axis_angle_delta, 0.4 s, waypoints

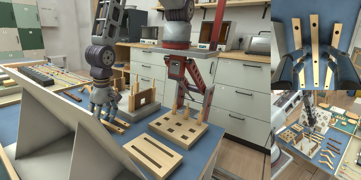R 779 31 18, 0 0 -100, 99 10 0, 25, tips 19 -20 146, 18 21 146, -18 20 146, -18 -20 147. Base. Camera 1093 470 356, -70 -62 -36, -67 74 3

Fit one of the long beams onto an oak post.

gripper: 1.4; thumb: 0.0 0.6 0.0; index: 0.0 -0.5 0.0; middle: 0.0 -0.8 0.0; ring: 0.0 0.8 0.0
